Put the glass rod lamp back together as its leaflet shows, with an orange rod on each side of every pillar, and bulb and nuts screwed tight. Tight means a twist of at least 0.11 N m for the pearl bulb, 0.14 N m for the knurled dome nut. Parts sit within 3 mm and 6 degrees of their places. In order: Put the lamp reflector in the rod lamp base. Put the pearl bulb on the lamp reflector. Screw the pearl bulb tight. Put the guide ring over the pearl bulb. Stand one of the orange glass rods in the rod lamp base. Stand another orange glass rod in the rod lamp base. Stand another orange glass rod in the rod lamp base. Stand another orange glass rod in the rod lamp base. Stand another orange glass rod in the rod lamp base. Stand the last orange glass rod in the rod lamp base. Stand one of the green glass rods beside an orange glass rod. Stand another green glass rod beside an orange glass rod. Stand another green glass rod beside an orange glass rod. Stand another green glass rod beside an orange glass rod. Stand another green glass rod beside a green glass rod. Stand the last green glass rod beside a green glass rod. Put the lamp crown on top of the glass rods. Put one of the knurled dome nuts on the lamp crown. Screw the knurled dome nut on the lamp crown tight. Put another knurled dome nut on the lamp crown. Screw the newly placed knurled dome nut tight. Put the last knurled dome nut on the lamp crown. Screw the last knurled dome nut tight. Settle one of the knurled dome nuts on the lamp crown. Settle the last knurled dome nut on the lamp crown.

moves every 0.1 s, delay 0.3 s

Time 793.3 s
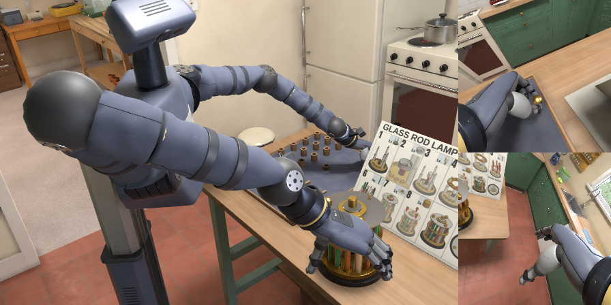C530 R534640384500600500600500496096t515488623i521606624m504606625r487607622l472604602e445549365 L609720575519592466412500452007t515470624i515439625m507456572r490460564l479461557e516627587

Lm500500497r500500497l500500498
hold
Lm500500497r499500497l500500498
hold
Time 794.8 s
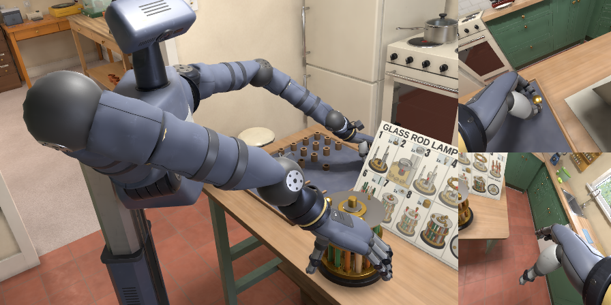C530 R534640384500600500600500496096t515488623i521606624m504606625r487607622l472604602e445549365 L607712576519592466412501452008t515470624i515439625m507455562r490459556l478459551e512622593

L480474501
L476469501
L474468499500501501500
L473468495
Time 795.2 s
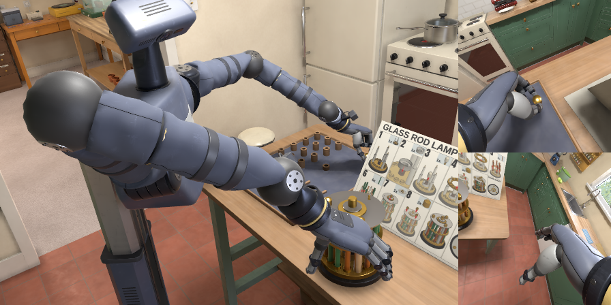C530 R534640384500600500600500496096t515488623i521606624m504606625r487607622l472604602e445549365 L601703577519592466412501452008t515470624i515439625m507455562r490457556l478458551e505617600

L474470489499502501500
L476471482
L478474475500502501500
L480478470500503501500
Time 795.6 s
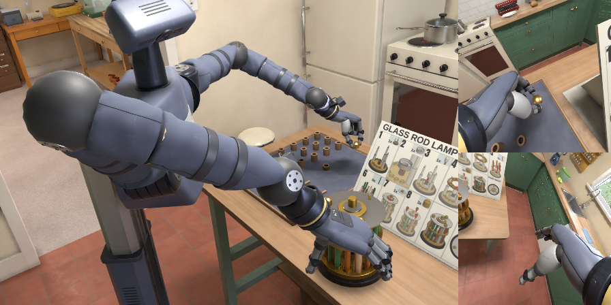C530 R534640384500600500600500496096t515488623i521606624m504606625r487607622l472604602e445549365 L589687575519592466412500453008t515470624i516439625m507455562r490457556l478458551e490609610

L482480465499503500500
L483480462499503500500
L482481460500503501500
L482481459499503501500e511492495
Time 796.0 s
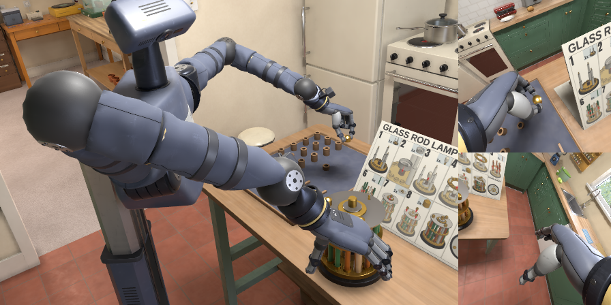C530 R534640384500600500600500496096t515488623i521606624m504606625r487607622l472604602e445549365 L581678566517592465411500455008t515470624i516439625m507455562r490457556l478458551e486607612

L482482458499504501500
L483483459500504501500
L485484460500503501500
L488483461499503500500
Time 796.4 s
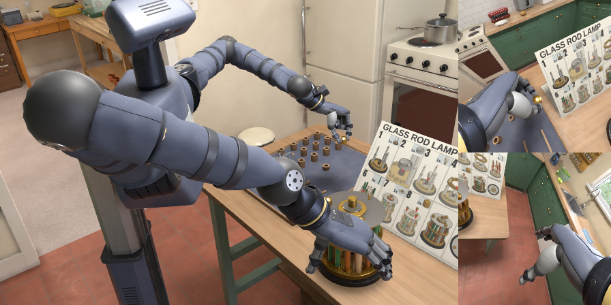C530 R534640384500600500600500496096t515488623i521606624m504606625r487607622l472604602e446548365 L572668546515592463409499459008t515470624i516439625m507455562r490457556l478458551e489604611

L491487460499503501500e525492483
L494491458500502501500
L498494457500502500500
L501496457500503500500
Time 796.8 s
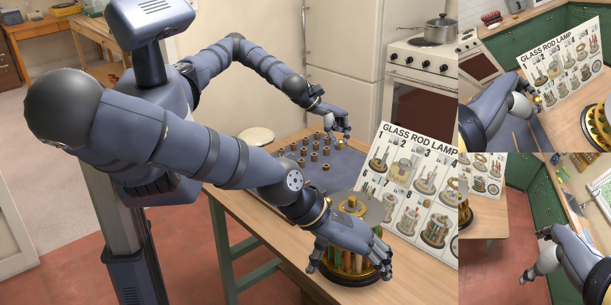C530 R534640384500600500600500496096t515488623i521606624m504606625r487607622l472604602e446548365 L567662531513592463407499463008t515470624i516439625m507455562r490457556l478458551e496603608

L505500457
L509503457499502501500e532498464
L511503457
L511502459500502500500
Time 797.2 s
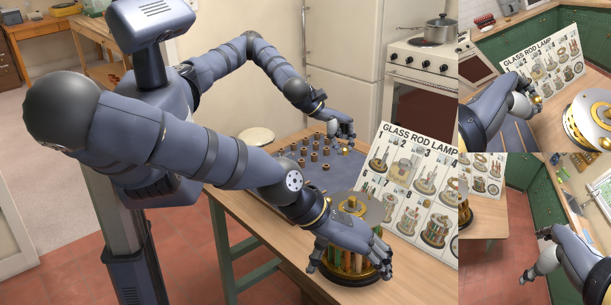C530 R534640384500600500600500496096t515488623i521606624m504606625r487607622l472604602e445549365 L567659510511592462406498467008t515470624i516439625m507455562r490457556l478458551e514601593

L509502463
L507503468499501500500
L505506473499501500500
L504511479
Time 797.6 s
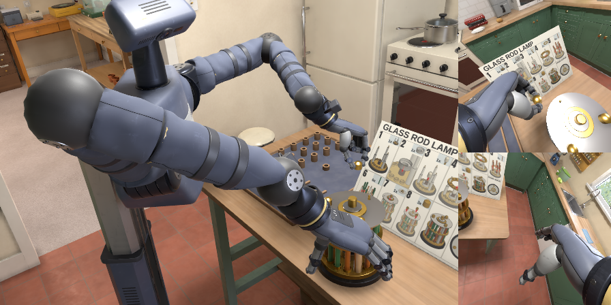C530 R534640384500600500600500496096t515488623i521606624m504606625r487607622l472604602e446548365 L572660491509592462405497470008t515470624i516439625m507455562r490457556l478458551e525601578

L502516488
L500520495
L500518499
L500513500
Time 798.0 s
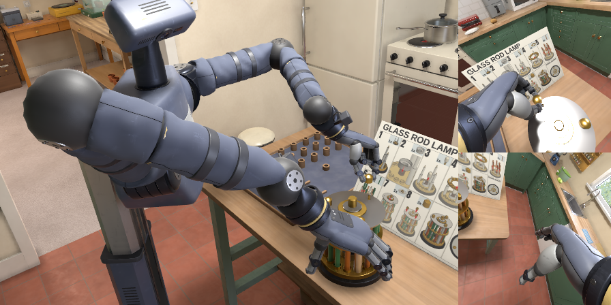C530 R534640384500600500600500496096t515488623i521606624m504606625r487607622l472604602e446548365 L574664480509592461405496471008t515470624i516439625m507455562r490457556l478458551e530604569

L500507501
hold
L500500500
hold
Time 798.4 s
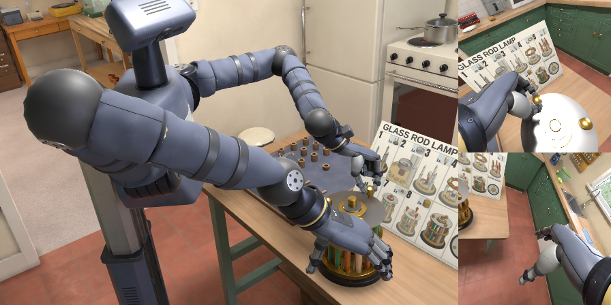C530 R534640384500600500600500496096t515488623i521606624m504606625r487607622l472604602e446548365 L574671480509592461405496470008t515470624i516439625m507455562r490457556l478458551e530608568

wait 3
L500499501500501499500
L500499501501500499500
L500500501501500499500
L501500500501500499500
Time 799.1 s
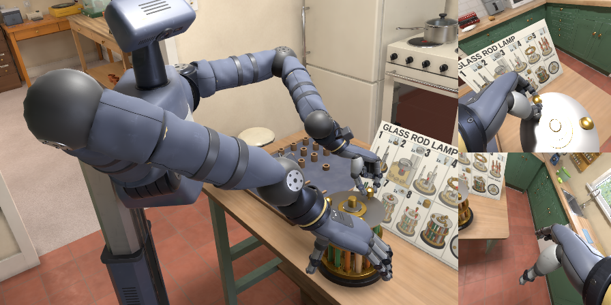C530 R534640384500600500600500496096t515488623i521606624m504606625r487607622l472604602e446548365 L574671480509592461404497471008t515470624i516439625m507455562r490457556l478458551e530608569

L500500501501500499500
L500500501500500498500
L500500501500500498500
L500500501501499499500
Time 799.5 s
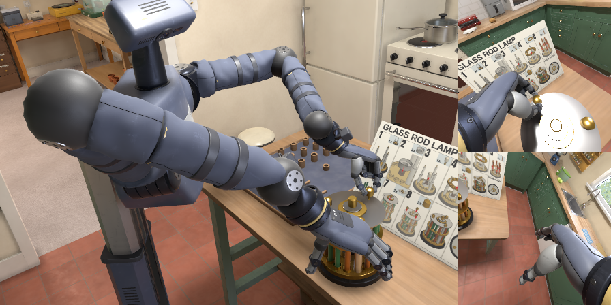C530 R534640384500600500600500496096t515488623i521606624m504606625r487607622l472604602e446548365 L574671480510592462404499471008t515470624i516439625m507455562r490457556l478458551e530608568

L500499500501499499500e501496497
Re499502500
L500500500500500499500
hold
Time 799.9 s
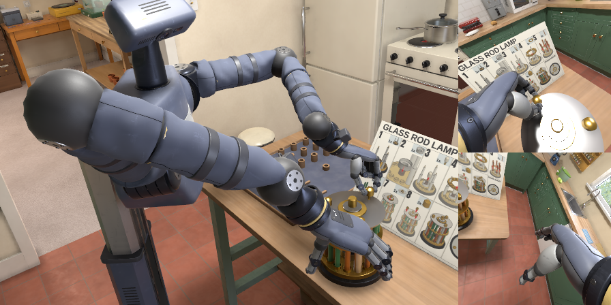C530 R534640384500600500600500496096t515488623i521606624m504606625r487607622l472604602e446548365 L574671481512592463405501470008t515470624i516439625m507455562r490457556l478458551e530607568

hold
hold
hold
hold
